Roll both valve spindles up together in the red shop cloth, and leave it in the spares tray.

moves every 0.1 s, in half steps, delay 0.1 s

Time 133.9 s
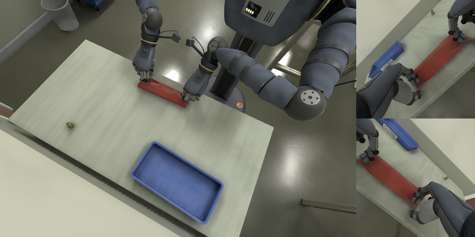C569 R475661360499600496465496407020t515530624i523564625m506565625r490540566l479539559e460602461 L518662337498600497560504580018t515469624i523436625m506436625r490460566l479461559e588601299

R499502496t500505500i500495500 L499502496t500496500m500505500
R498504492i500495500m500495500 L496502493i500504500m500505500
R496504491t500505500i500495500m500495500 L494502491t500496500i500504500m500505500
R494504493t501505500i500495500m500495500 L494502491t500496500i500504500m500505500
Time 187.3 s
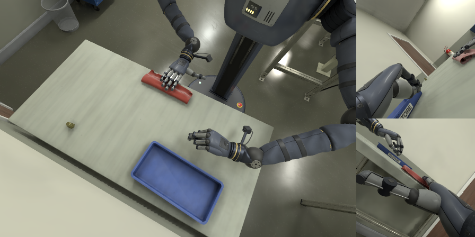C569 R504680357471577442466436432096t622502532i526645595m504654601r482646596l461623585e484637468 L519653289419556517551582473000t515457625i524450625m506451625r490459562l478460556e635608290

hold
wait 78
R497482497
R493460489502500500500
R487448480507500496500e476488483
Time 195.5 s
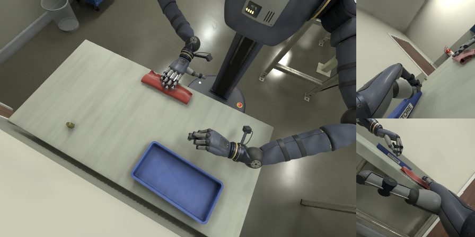C569 R504676356472577443466436431096t622502532i526644597m504653602r482645597l461623585e483636468 L519653289419556517551582473000t515457625i524450625m506451625r490459562l478460556e635608290

R482450475515502493500e469488472
R477454468524504489500e466492456
R472456465530504485500
R476456466531502483500
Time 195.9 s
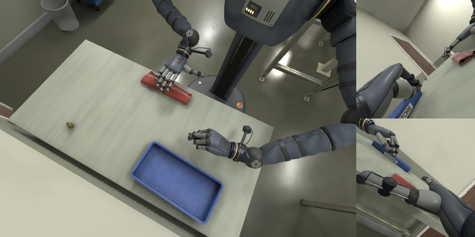C569 R499666350477587457459451423096t622502532i526644597m504653602r482645597l461623585e476634459 L519652289419556516551582473000t515457625i524450625m506451625r490459562l478460556e636608290

R481456471529502483500
R485456477528502486500
R485458481526502486500
R487462480526500486500
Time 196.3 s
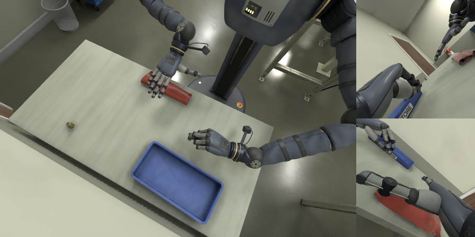C569 R495657346487596476454473415096t622502532i526644597m504653602r482645597l461623585e470632445 L519653289419556516551582473000t515457625i524450625m506451625r490459562l478460556e636608290

R488466482524500487500
R491472486520502487500
R493476489516502490500
R494486493511500493500
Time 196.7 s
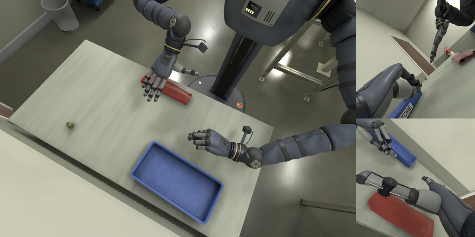C569 R493651343496600492452491413096t622502532i526644597m504653602r482645597l461623585e467631434 L519653289419556516551582473000t515457625i524450625m506451625r490459562l478460556e636608290

hold
hold
hold
hold
hold
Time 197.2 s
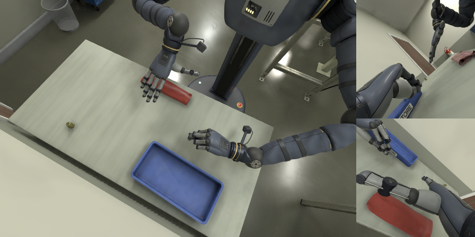C569 R493650342497600494452493413096t622502532i526644597m504653602r482645597l461623585e466630432 L519653289419556517551582473000t515457625i524450625m506451625r490459562l478460556e635608290

Rt499497508i500497503m500499501
Rt487487537i500491510m501491508r501486512l500496504
Rt464481562i498476520m502478516r503444523l502475516
Rt436485569i497468523m502465519r506407498l512434511
Rt413498552m501471513r507416458l517424477
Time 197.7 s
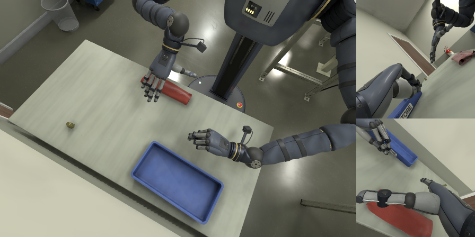C569 R493650342497600494452493413096t598484584i525627613m505637615r484605619l463605598e466630432 L519653289419556517551582473000t515457625i524450625m506451625r490459562l478460556e635608290

Rt435505527m501477507r505456452l512448460
Ri500494503m500488503
Rt486504502r500499492l503499490
Rt492502500r500500494l501500495
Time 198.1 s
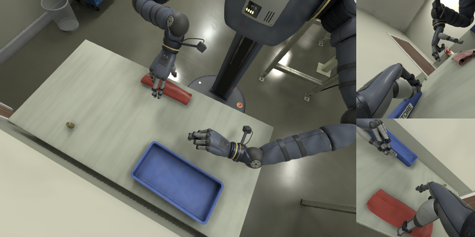C569 R493650343497600494452493413096t522486623i524606624m506608625r490540571l478539564e466630432 L519653289419556517551582473000t515457625i524450625m506451625r490459562l478460556e635608290

Rm500499500r500501495
Rt498500500r500500498l500500498
Rr500500499l500500499
hold
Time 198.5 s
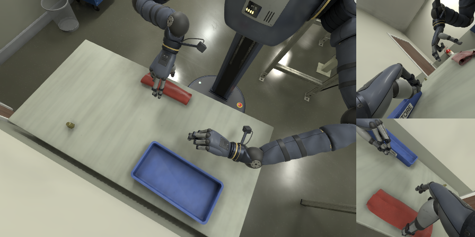C569 R493650342497600494452493413096t515487623i524606624m506606625r490540567l478539560e466630432 L519653289419556517551582473000t515457625i524450625m506451625r490459562l478460556e635608290

hold
hold
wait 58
R497506495502500500500t500502501i500497501m500498500
R493512487504500499500t499510501i500486501m500490500
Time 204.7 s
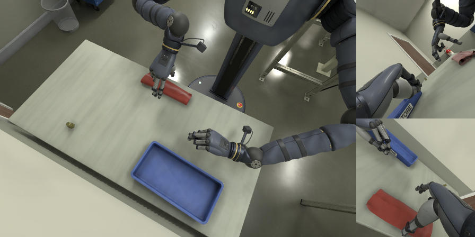C569 R493650342497600494452493413096t516488623i524606624m506606625r490540566l478539560e466630432 L519653289419556517551582473000t515457625i524450625m506451625r490459562l478460556e635608290

R492514483505500497500t499511501i500485501m500488500
R491514486t500513500i500488500m500488500
R493514489503500497500t500512500i500489500m500488500
R496514493t500513500i500488500m500488500
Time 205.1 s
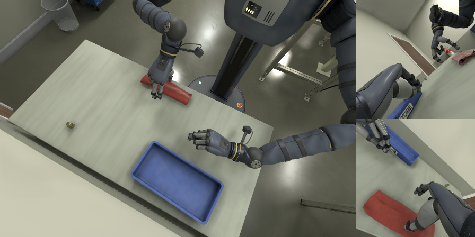C569 R491653339499600497452497412074t515502624i524589625m506592625r490540566l478539560e467631430 L519653289419556517551582473000t515457625i524450625m506451625r490459562l478460556e635608290

R497512495t500507500i500496500m500488500
R499510496t500505500i500496500m500495500
R500508498t500504500m500496500
R500508500t500504500
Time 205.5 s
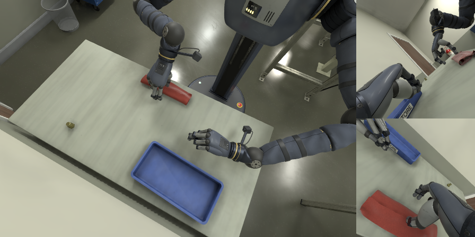C569 R491656338500600498452498412053t515512624i524580626m506580625r490540566l478539560e468632430 L519653289419556517551582473000t515457625i524450625m506451625r490459562l478460556e635608290

Rt500507499i500496499m500495499l501500499
Rt500501500i500499500m500499500l501500500
hold
hold
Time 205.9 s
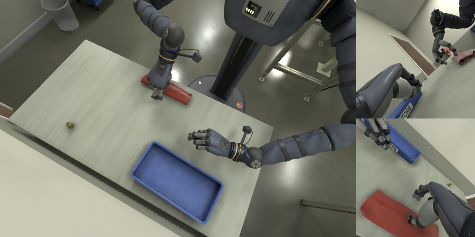C569 R491657338499600498452498412048t515515624i524578626m506578625r490540566l479539560e468632430 L519653289419556517551582473000t515457625i524450625m506451625r490459562l478460556e635608290

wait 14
R499502496
R497506495
R498506498e496494501
R503506503
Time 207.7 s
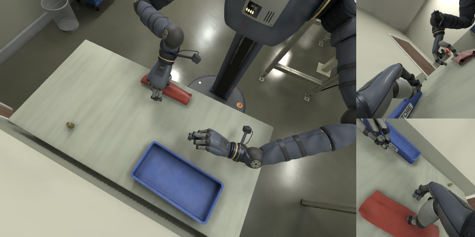C569 R490658338499600498452498412048t515515624i524578626m506578625r490540566l479539560e468632430 L519653289419556517551582473000t515457625i524450625m506451625r490459562l478460556e635608290

R506502509
R509500512
R509502514
R507504513
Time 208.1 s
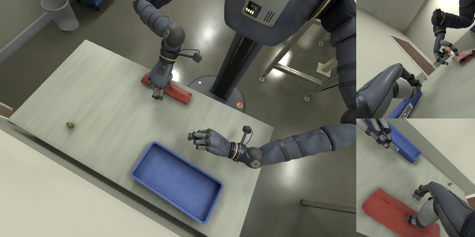C569 R492658340499600498452498412046t515517624i524578626m506578625r490540566l479539560e467632432 L519653289419556517551582473000t515457625i524450625m506451625r490459562l478460556e635608290

R507508513
R507510513t500497501
R505510511
R504512507t500496501
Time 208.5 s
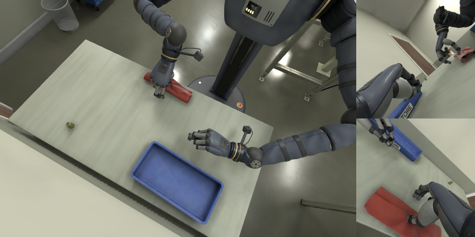C569 R493659342500600498452498412045t515518625i524578626m506578625r490540566l479539560e468632434 L519653289419556517551582473000t515457625i524450625m506451625r490459562l478460556e635608290

R504514507t500495500
R503512505
R503510503t501495500
Rt501494500
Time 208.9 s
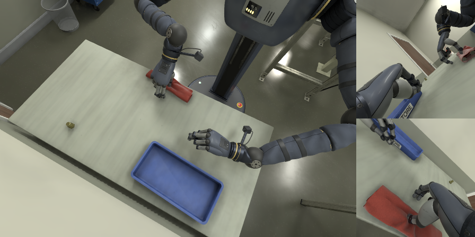C569 R493661343500600498452498412045t515517624i524578626m506578625r490540566l479539560e468632435 L519653289419556517551582473000t515457625i524450625m506451625r490459562l478460556e635608290

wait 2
Rt501494501
hold
Rt501494501
hold
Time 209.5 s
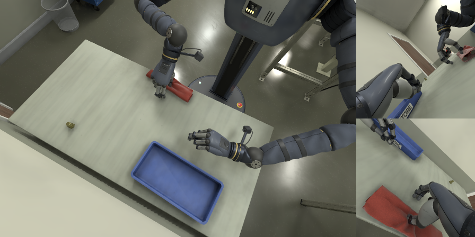C569 R494661343500600498452498412047t515516624i524578626m506578625r490540566l479539560e468632435 L519653289419556517551582473000t515457625i524450625m506451625r490459562l478460556e635608290

Rt501494500
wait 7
Rt500496501
hold
hold
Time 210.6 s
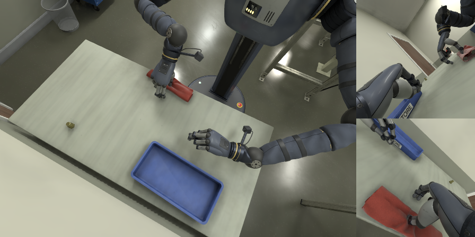C569 R494661343500600498452498412048t515515625i524578626m506578625r490540566l479539560e468632435 L519652289419556517551582473000t515457625i524450625m506451625r490459562l478460556e635608290

hold
Rt500496500
hold
hold
hold
hold
Rt500497500
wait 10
Rt501497501
hold
hold
hold
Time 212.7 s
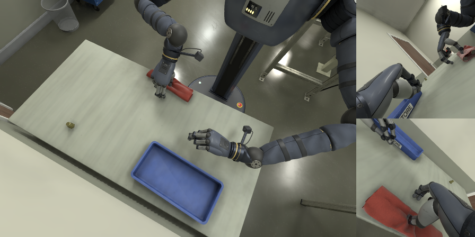C569 R494661343500600498452498412048t515515624i524578626m506578625r490540566l479539560e468632435 L519652289419556517551582473000t515457625i524450625m506451625r490459562l478460556e635608290

hold
hold
hold
Rt501497500
hold
hold
hold
hold
hold
Rt500497500
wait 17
Rt501497501
hold
hold
hold
hold
hold
hold
hold
Rt500497500
hold
hold
hold
hold
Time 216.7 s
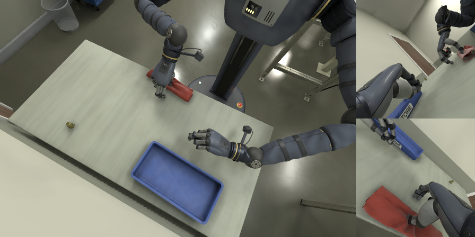C569 R494661343500600498452498412048t515515624i524578626m506578625r490540566l479539560e468632435 L519652289419556517551582473000t515457625i524450625m506451625r490459562l478460556e635608290

hold
hold
hold
hold
hold
hold
Rt501497500
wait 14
Rt500497501
hold
R500506498
R496504493
R491504488
R488504484t501499500 L500500498
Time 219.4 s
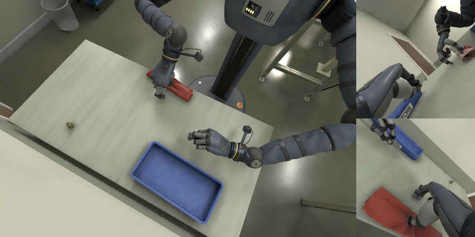C569 R493661342500600498452498412052t515511625i524578626m506578625r490540566l479539560e468633434 L519652289419556516551582473000t515457625i524450625m506451625r490459562l478460556e635608290

R488504482t501502500
R487504480t500504500
R487504478t500505500
R487504478t500506500
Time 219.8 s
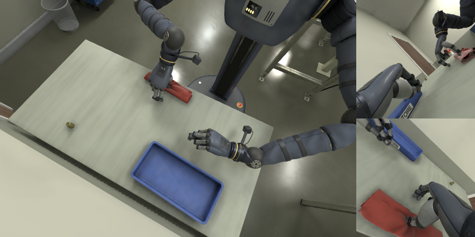C569 R491661338500600499452499412052t515511625i524578626m506578625r490540566l479539560e468633431 L519652289419556517551582473000t515457625i524450625m506451625r490459562l478460556e636608290

R487504478t500506499
R487504478t500506499
R487504478
R487502478t500504500
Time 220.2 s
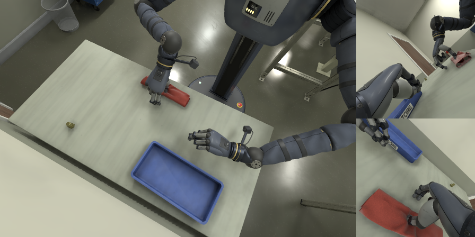C569 R489661334500600498452499412047t515515624i524578626m506578625r490540566l479539560e468633428 L519652289419556516551582473000t515457625i524450625m506451625r490459562l478460556e636608290

R487502480
R490502482
R493502485
hold
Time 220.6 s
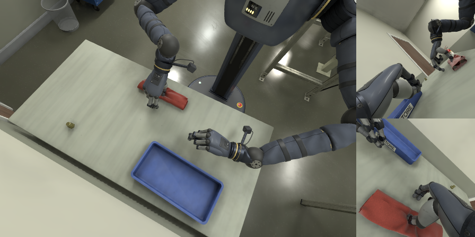C569 R487661330500600498452498412046t515517624i524578626m506578625r490540566l479539560e469633425 L519652289419556516551582473000t515457625i524450625m506451625r490459562l478460556e636608290

hold
Rt501501501
hold
hold
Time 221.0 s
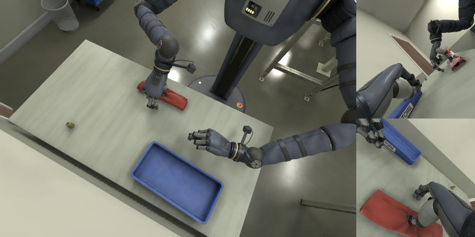C569 R487661330500600498452498412047t515516625i524578626m506578625r490540566l479539560e469633425 L519652289419556516551582473000t515457625i524450625m506451625r490459562l478460556e636608290

hold
hold
Rt501501500
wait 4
Rt501500500
hold
hold
hold
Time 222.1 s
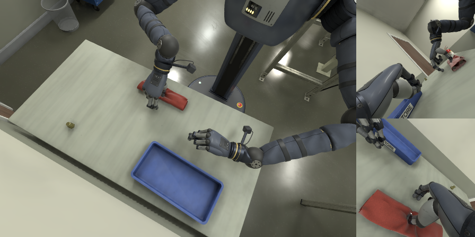C569 R487661330500600498452498412047t515516624i524578626m506578625r490540566l479539560e469633425 L519652289419556517551582473000t515457625i524450625m506451625r490459562l478460556e636608290

hold
Rt501501499
hold
Rt501500500
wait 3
